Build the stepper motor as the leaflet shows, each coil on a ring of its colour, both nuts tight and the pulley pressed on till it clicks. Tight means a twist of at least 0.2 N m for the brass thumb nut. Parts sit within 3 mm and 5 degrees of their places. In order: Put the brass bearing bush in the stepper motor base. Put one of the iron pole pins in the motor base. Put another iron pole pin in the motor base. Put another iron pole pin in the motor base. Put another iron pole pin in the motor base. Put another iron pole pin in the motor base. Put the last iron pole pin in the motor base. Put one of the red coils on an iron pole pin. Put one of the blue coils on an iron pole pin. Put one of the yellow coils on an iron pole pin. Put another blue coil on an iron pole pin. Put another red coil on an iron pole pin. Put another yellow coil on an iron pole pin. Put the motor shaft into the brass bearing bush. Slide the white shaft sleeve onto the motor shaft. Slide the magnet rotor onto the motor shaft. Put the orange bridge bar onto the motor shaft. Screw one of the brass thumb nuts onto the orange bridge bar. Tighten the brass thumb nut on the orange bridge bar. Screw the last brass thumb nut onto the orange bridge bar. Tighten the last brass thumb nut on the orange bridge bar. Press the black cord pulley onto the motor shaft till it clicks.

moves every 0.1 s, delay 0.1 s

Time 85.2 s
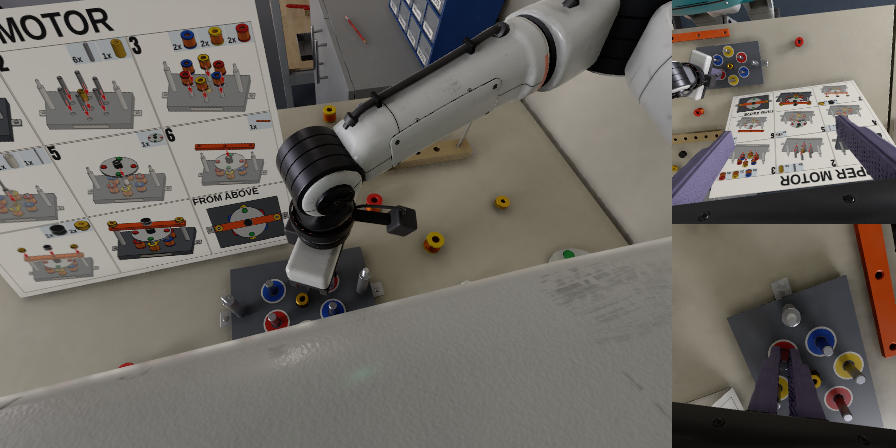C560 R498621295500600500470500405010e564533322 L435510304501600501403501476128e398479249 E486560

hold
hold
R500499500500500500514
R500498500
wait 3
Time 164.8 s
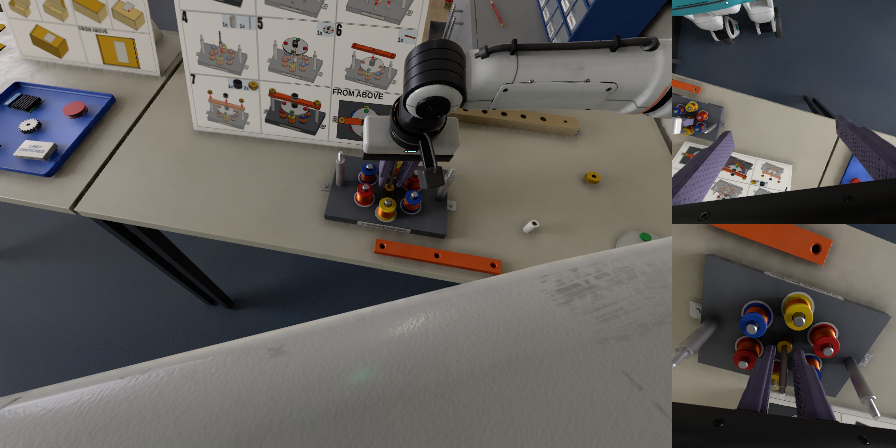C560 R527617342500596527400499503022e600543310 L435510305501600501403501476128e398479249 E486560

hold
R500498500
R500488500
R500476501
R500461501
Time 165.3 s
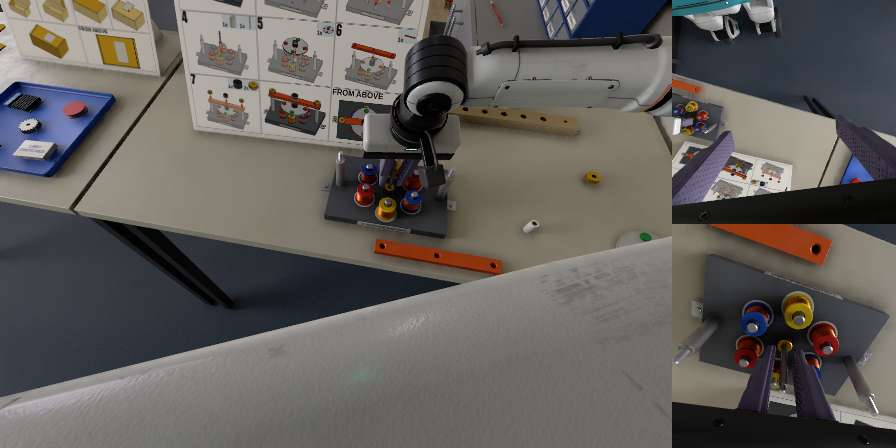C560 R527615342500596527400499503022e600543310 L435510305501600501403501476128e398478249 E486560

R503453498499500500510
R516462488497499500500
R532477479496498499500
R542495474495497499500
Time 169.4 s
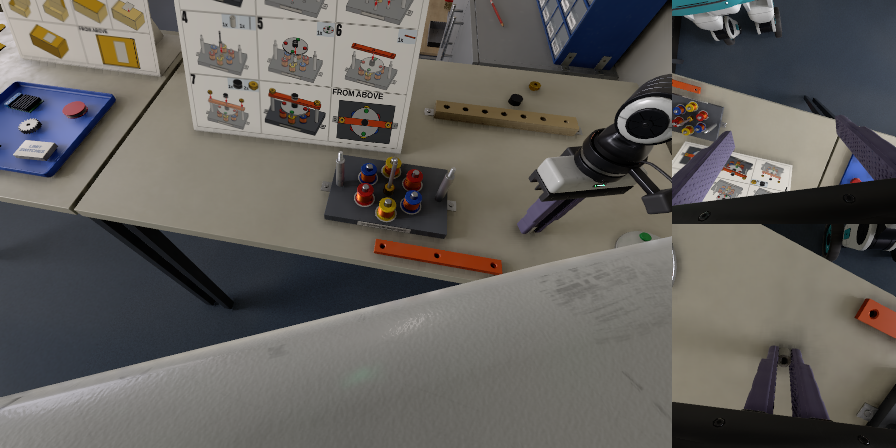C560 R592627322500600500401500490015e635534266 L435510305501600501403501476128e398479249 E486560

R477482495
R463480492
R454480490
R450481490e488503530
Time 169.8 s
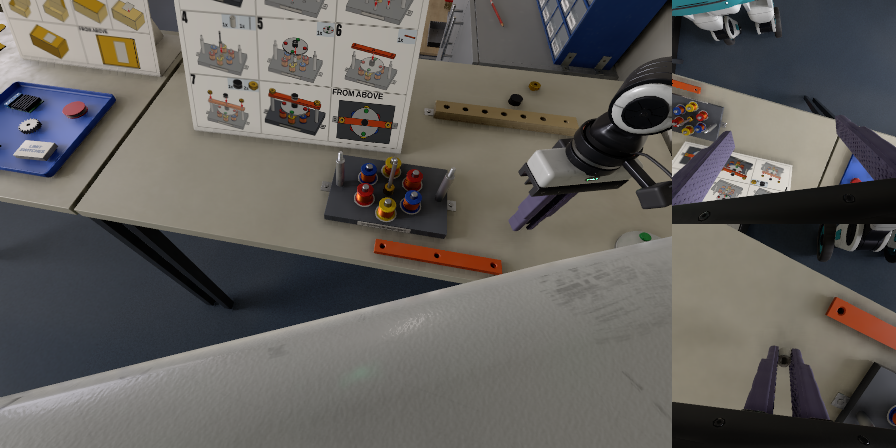C560 R582620319500600501401500490015e634535269 L435510305501600501403501476128e398478249 E486560

R449481494
R449478500
R451477507
R453477516
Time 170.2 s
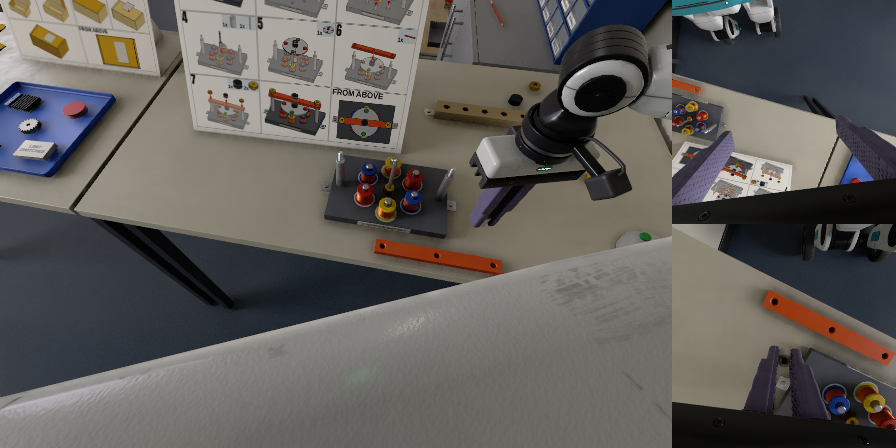C560 R559611317500600501400500490015e626537285 L435510305501600501403501476128e398478249 E486560

R456477524
R461477530
R465480534e465491530
R466484537
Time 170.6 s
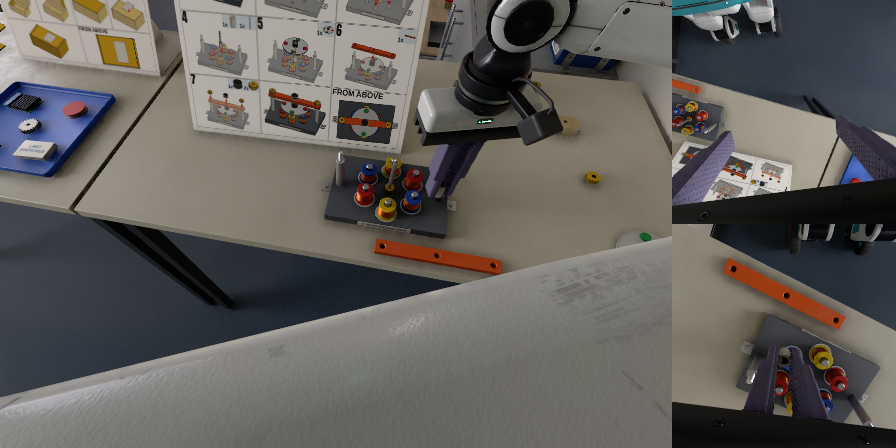C560 R540601327500600500400500490015e611536303 L435510305500600501403501476128e398478249 E486560

R471491532
R479500522
R488504513
hold
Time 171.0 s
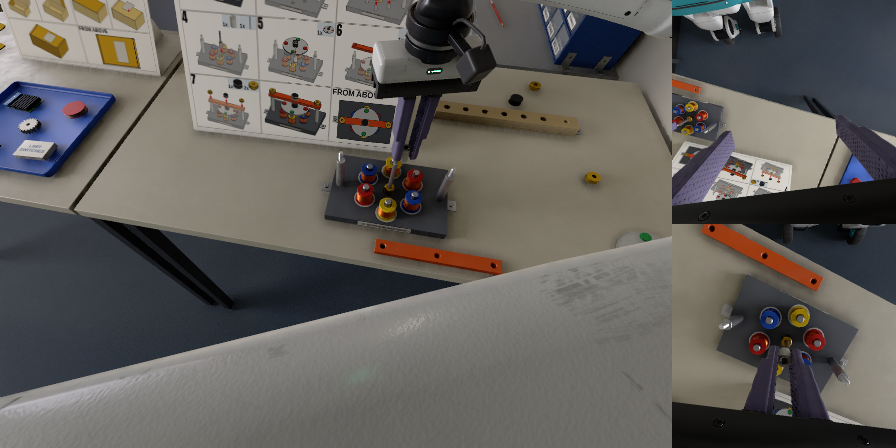C560 R528597340500600500401500490015e597534313 L435510305501600501403501476128e398478248 E486560

hold
R501501500
hold
hold
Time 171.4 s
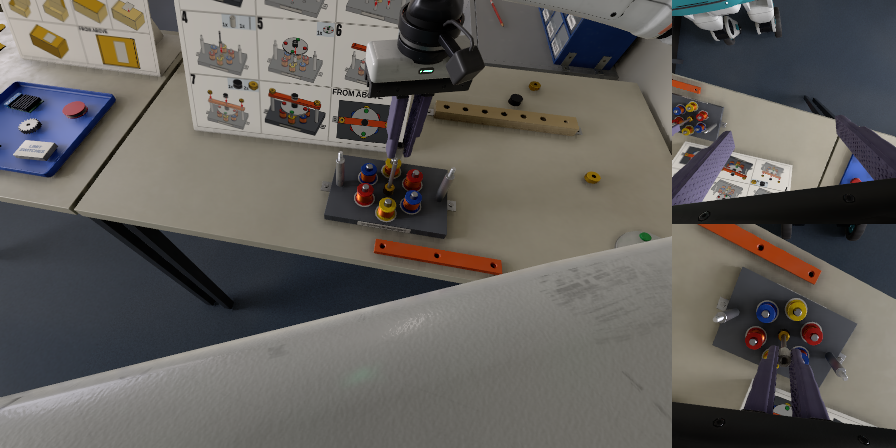C560 R527597341500600501401500490015e596534313 L435510305501600501403501476128e398478249 E486560

hold
R499502501
R499504501
R499505501
R500505500
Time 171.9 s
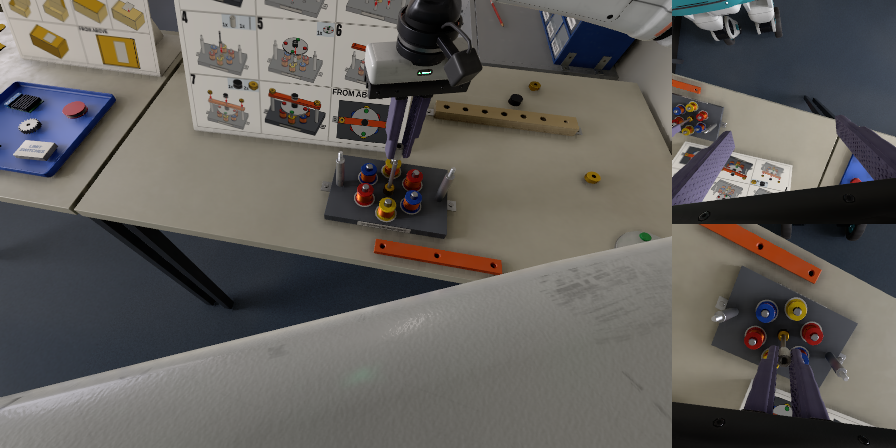C560 R526598342500600500401500490015e596535313 L435510305501600501403501476128e398479249 E486560

R500505500
R500505500
R501506500
R501506500
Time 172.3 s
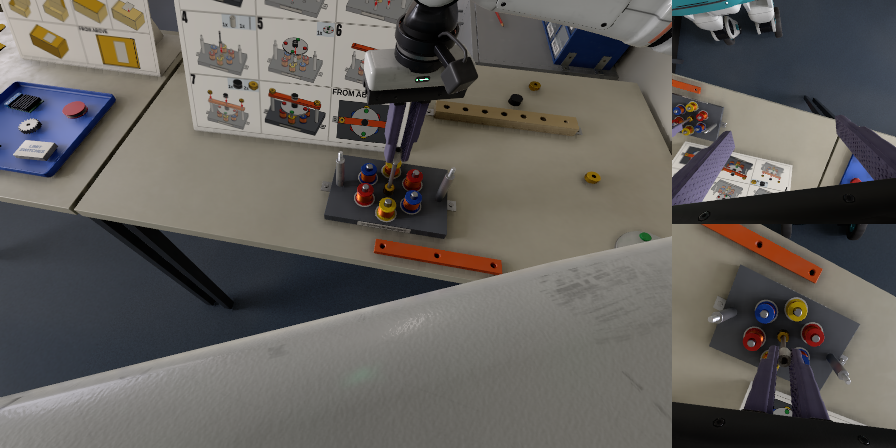C560 R526601342500600500401500490015e596536313 L435510305501600501403501476128e398479249 E486560

R500506500
R500505500
R500505500
R500505501
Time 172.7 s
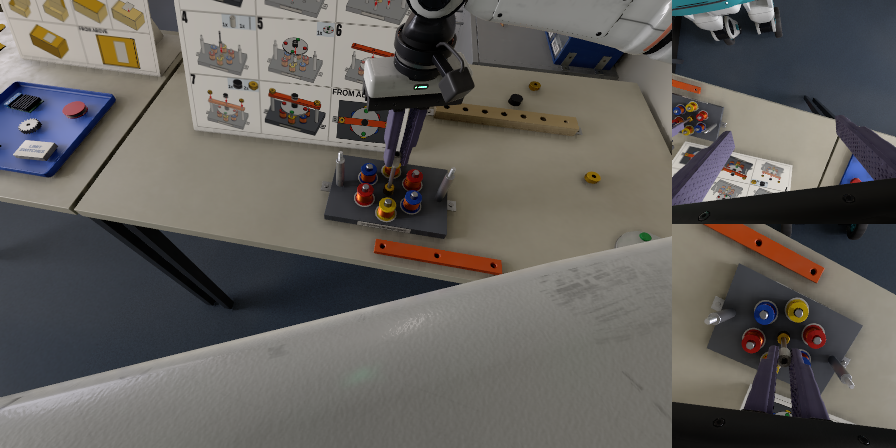C560 R527603342500600500401500490015e596537313 L435510305501600501403501476128e398479249 E486560

hold
R500501500
hold
hold
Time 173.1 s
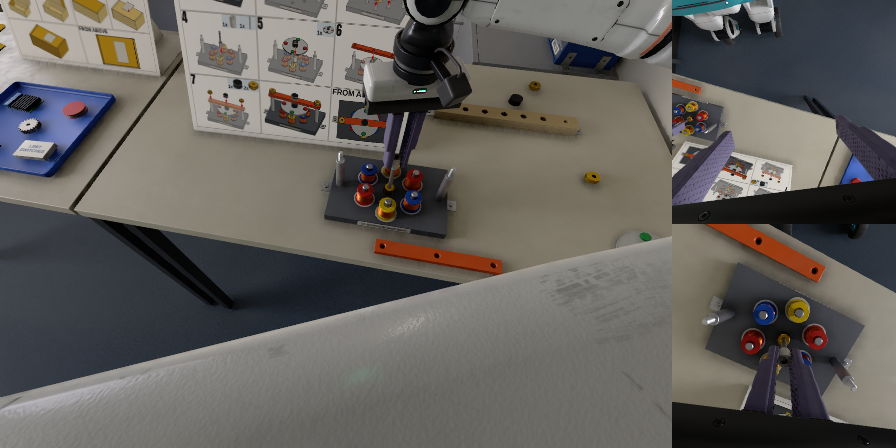C560 R527605342500600500401500490015e596537313 L435510305501600501403501476128e398478249 E486560

R500507500
R500516500
R500520500
R500520500
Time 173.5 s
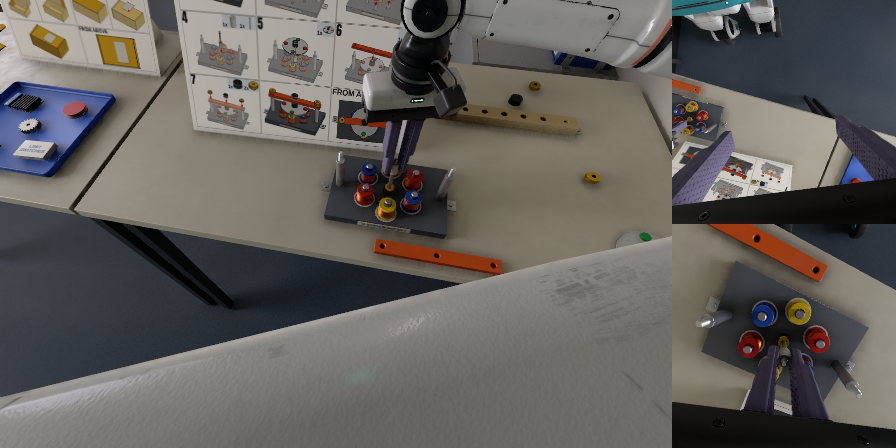C560 R527609342500600500401500490015e596539313 L435510305501600501403501476128e398479249 E486560

R499520499e499505500
R499520499
R500515500
R500510500500500500514
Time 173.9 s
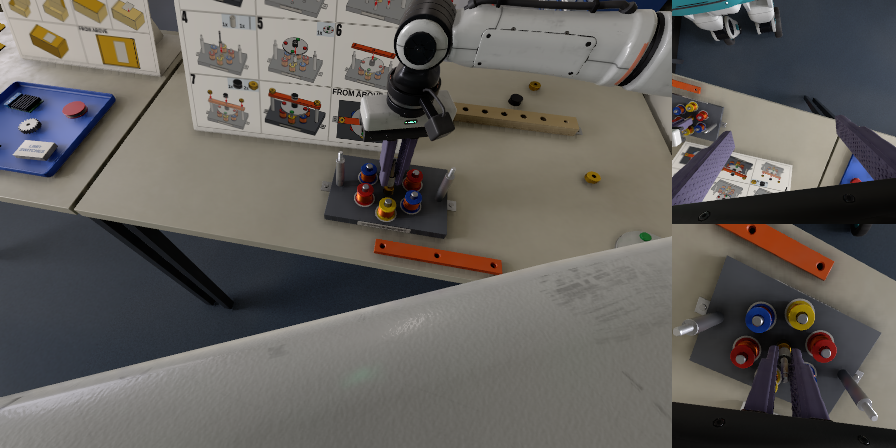C560 R526618342500600500401500490015e595542313 L435510305501600501403501476128e398478249 E486560

R500504500500500500513
hold
hold
R500498500
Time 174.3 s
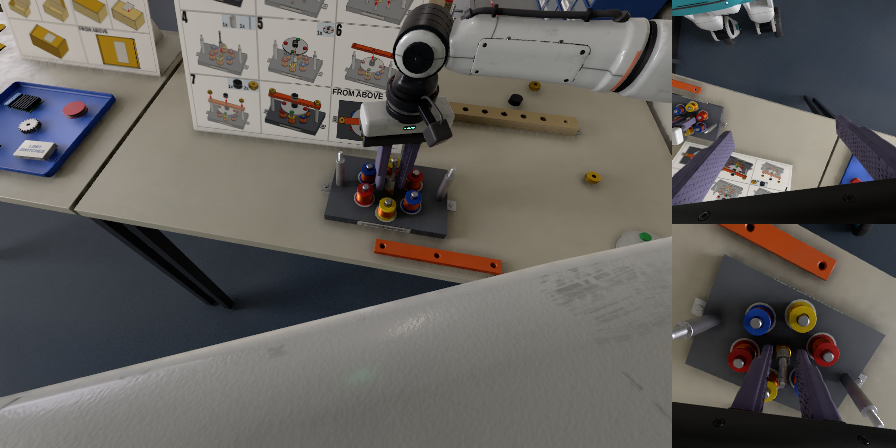C560 R526619342500600500401500490029e595543313 L435510305501600501403501476128e398478249 E486560

R500487500
R500474501
R500460500
R503451499
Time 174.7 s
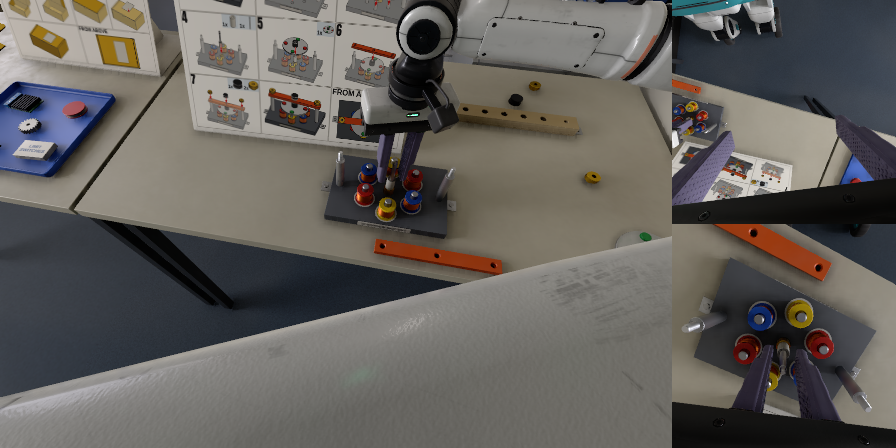C560 R526611342500600500401500490028e595541313 L435510305501600501403501476128e398478249 E486560

R516457493500495500500
R530471485500490500514e528485484
R542489480500488500500
R547503477499487500500
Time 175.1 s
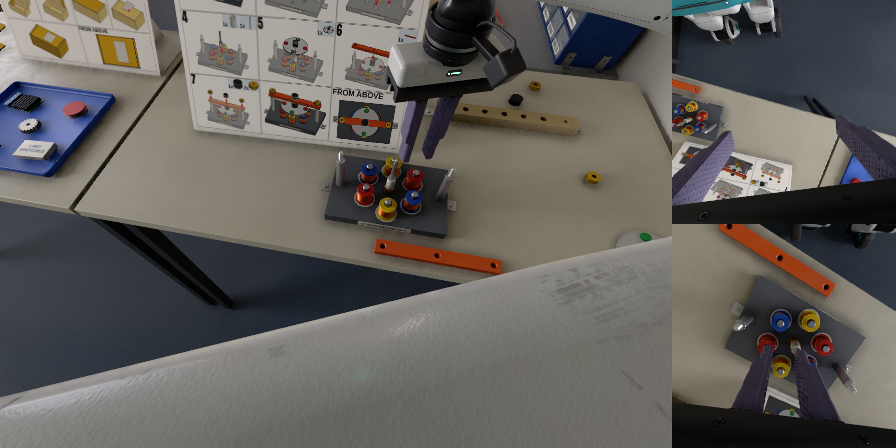C560 R536595337499600501402499480028e603533309 L435510305501600501403501476128e398479249 E486560

R549510477499487499500
R550512477499487499500
R550513476499486499500
R550512476500486500500
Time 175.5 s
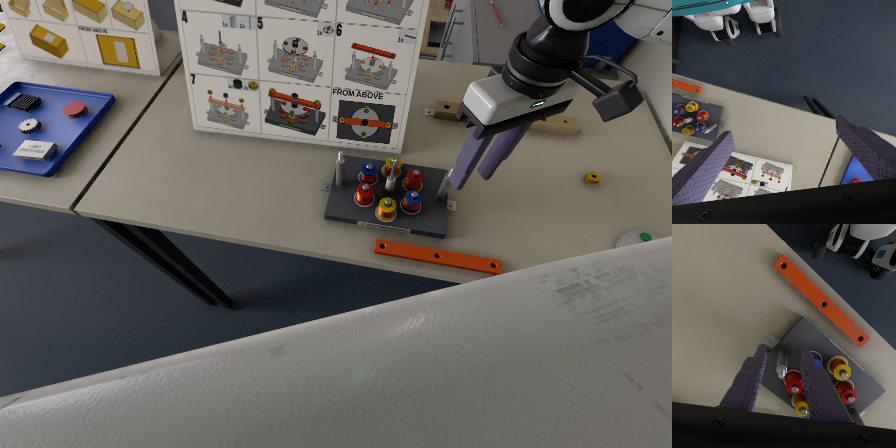C560 R557599327499600501408500461042e621534293 L435510305501600501403501476128e398479249 E486560

R550511478500487500500
R551511480499487499500
R552512482499487499500
R552511483500487500500
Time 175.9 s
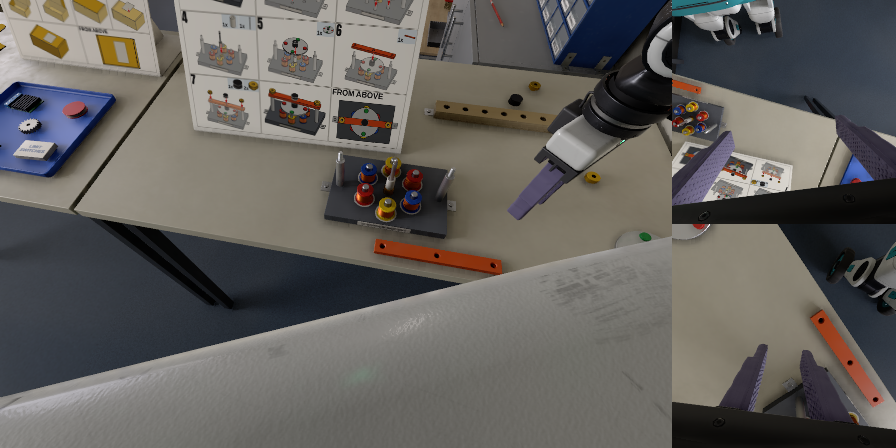C560 R580605318499600501418499443042e634534269 L435510305501600501403501476128e398479249 E486560

R552510484500487500500e509496452
R552510486500486499500
R553510490500486499500
R554511492500487499500
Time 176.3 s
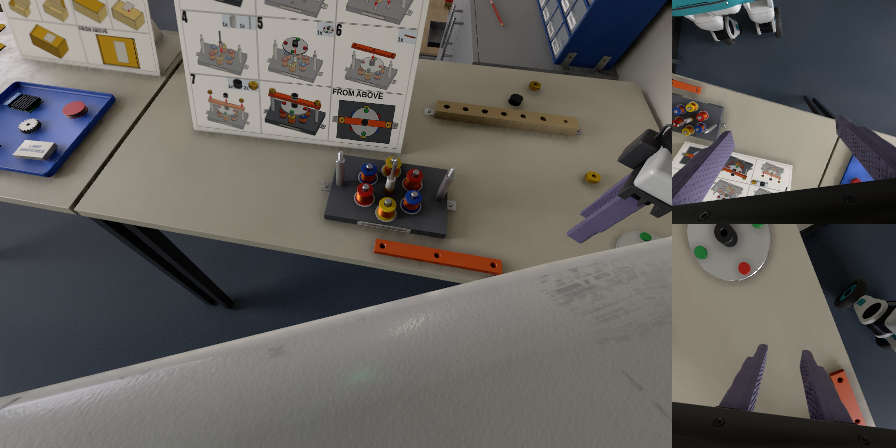C560 R603609311499600500431499427042e638531247 L435510305501600501403501476128e398479249 E486560

R554512493500487499500
R554512492500486499500e499499481
R553511492500486499500e499501485
R550511493500488500500e499500490
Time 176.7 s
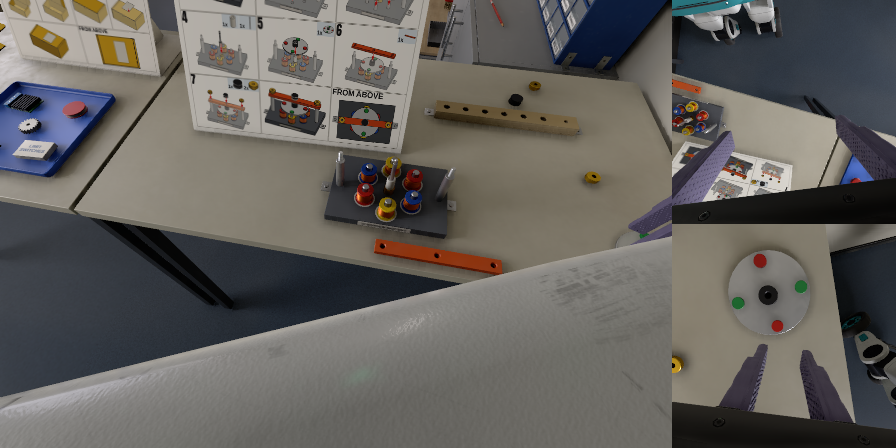C560 R627614307499600500447499415042e637529236 L435510305501600501403501476128e398479249 E486560

R539510494500491499500e499499494
R526507496500493499500e500500497
R513503499
hold
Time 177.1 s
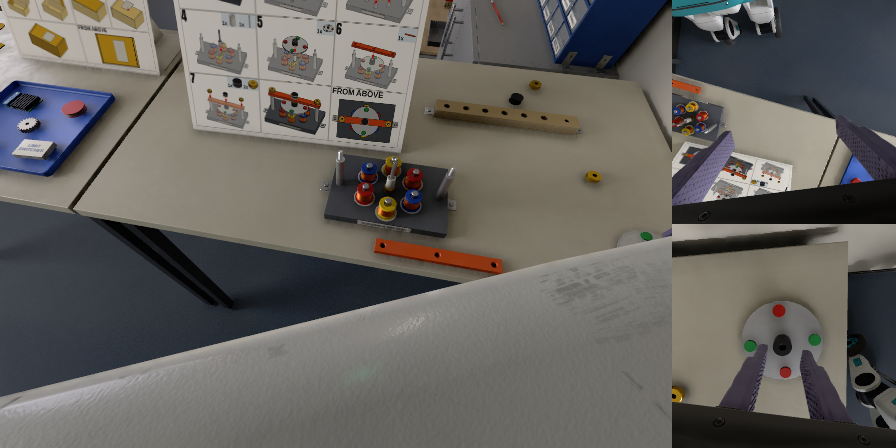C560 R642618305499600499459499409042e637529233 L435510304501600501403501476128e398479249 E486560

hold
hold
R501510500
R502520500
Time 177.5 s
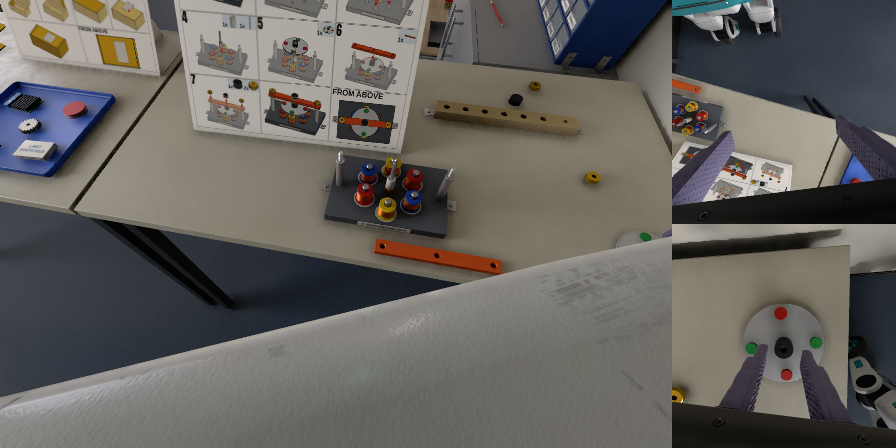C560 R642619305499600500459499409042e637529234 L435510305501600501403501476128e398479249 E486560

R501519500
R500512500
R500505499
hold
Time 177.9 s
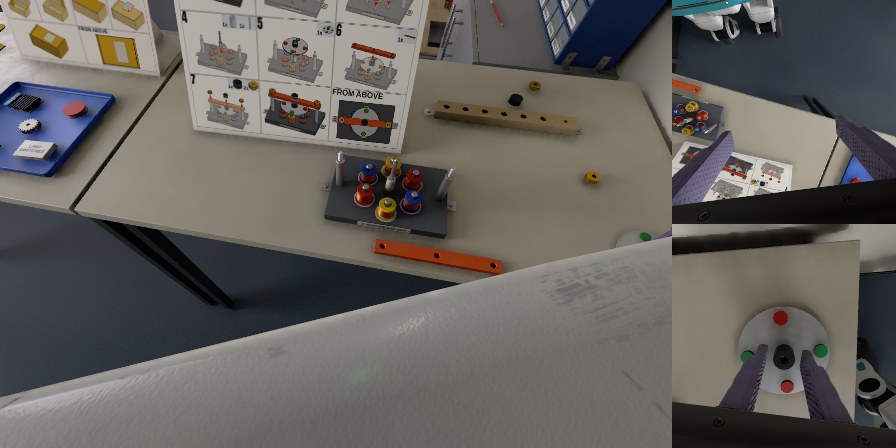C560 R643626305499600499459499409042e637530236 L435510305501600501403501476128e398479249 E486560

R500500500
R500500500501500500460
R500500500501500500460
R500500500500500500460
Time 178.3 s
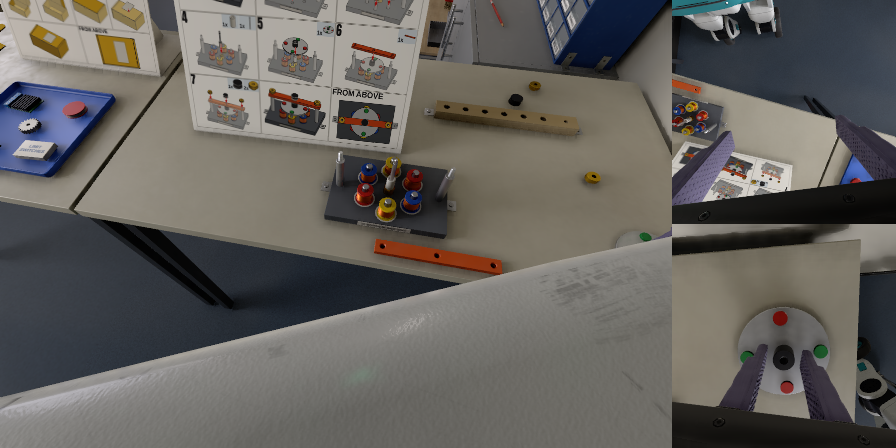C560 R643626305499600500459500409042e637530236 L435510305501600501403501476128e398479249 E486560

hold
R500500500500500500464
R500500500
R499498500
R496490501
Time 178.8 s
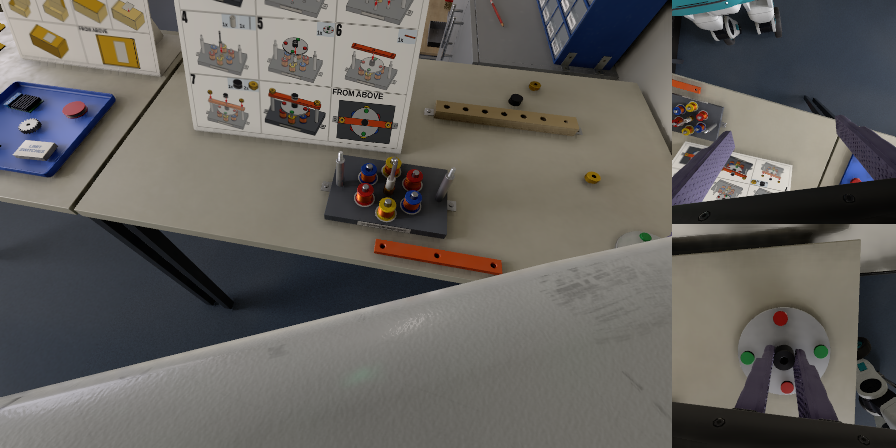C560 R643626305499600500459500409025e637530236 L435510305501600501403501476128e398478249 E486560

R491479502
R478473503
R465473504e500501498
R456478507e501503505
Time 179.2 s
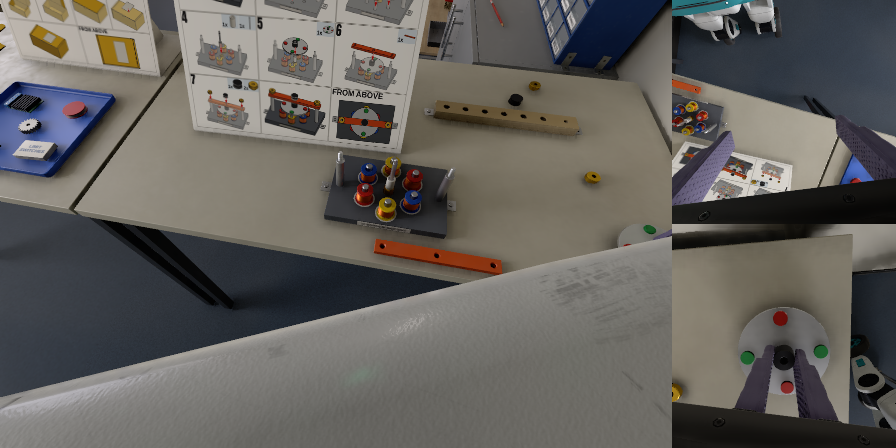C560 R638618306499600500459500409025e637529234 L435510305501600501403501476128e398478249 E486560

R453483508e501503513
R451486507e502503516
R450487507
R450487508
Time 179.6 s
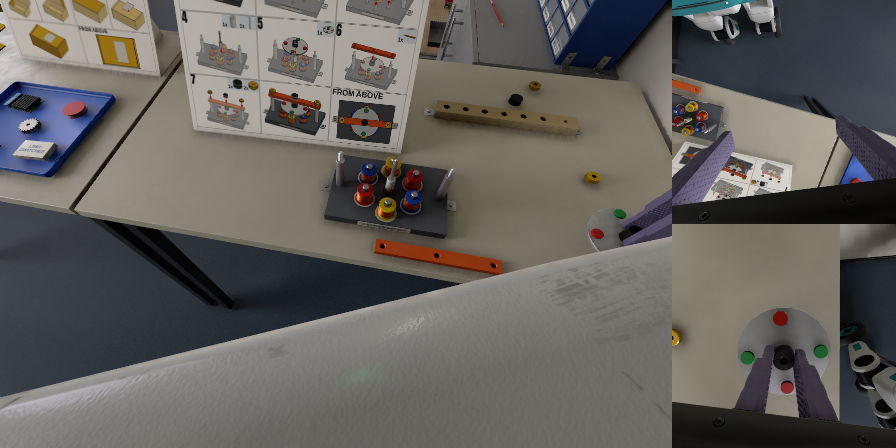C560 R618610309500600500459500409025e637530238 L435510305501600501403501476128e398478249 E486560

R450486510
R450486512
R449486512
R450486512
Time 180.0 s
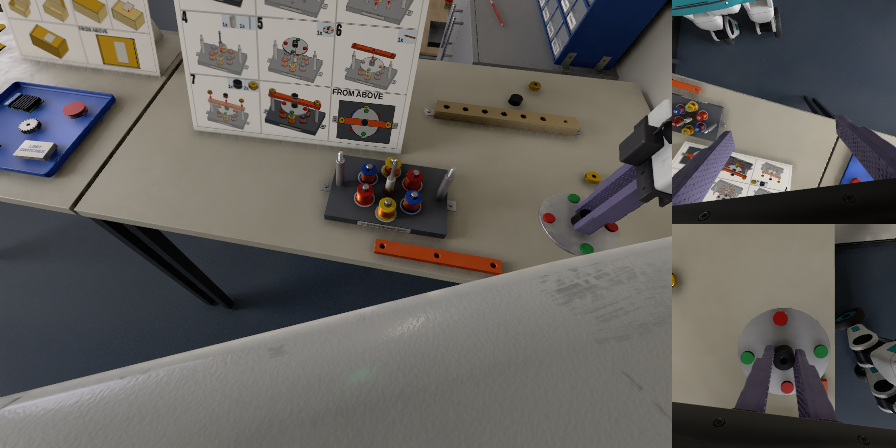C560 R596604313500600500459500409025e637531252 L435510305501600501403501476128e398478249 E486560

R452485514
R453485516
R453486517
R453487518e475499549
